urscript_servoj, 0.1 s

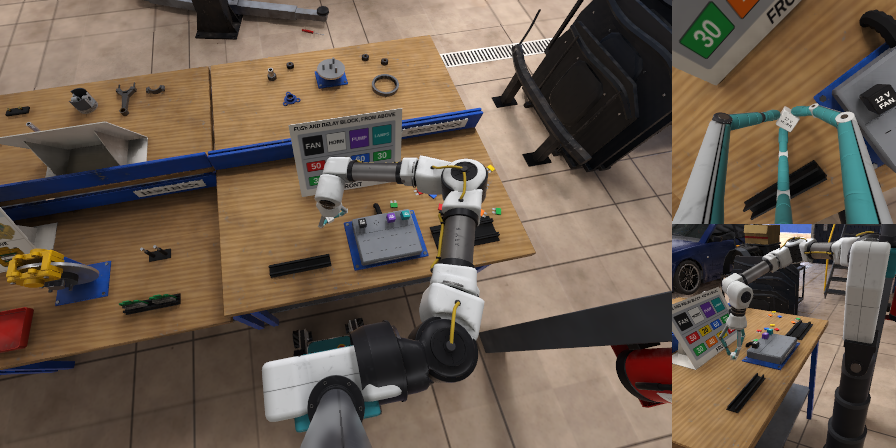R joints 87 32 -109 94 -106 65 46, 541 -77 69, 20 0 -98, -91 -36 -19, 23, tips 0 -13 198, 18 9 199, -18 9 199. Torso joints 493. Base. Camera 37 -17 1135, 40 -7 -91, -18 -98 0
servoj([1.5202, 0.5657, -1.9025, 1.6486, -1.8487, 1.1318, 0.8093])
rq_move(222)
set_thumb([0.000, -0.013, 0.198])
set_index([0.018, 0.009, 0.199])
set_middle([-0.018, 0.009, 0.199])
set_torso([0.493])
set_base([0.000, 0.000, 0.0000])

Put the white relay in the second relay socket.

servoj([1.5669, 0.6263, -1.8918, 1.6948, -1.7917, 1.1467, 0.6351])
rq_move(244)
set_thumb([0.000, -0.012, 0.197])
set_index([0.003, 0.006, 0.194])
set_middle([-0.004, 0.007, 0.195])
set_base([0.000, 0.000, 0.0003])
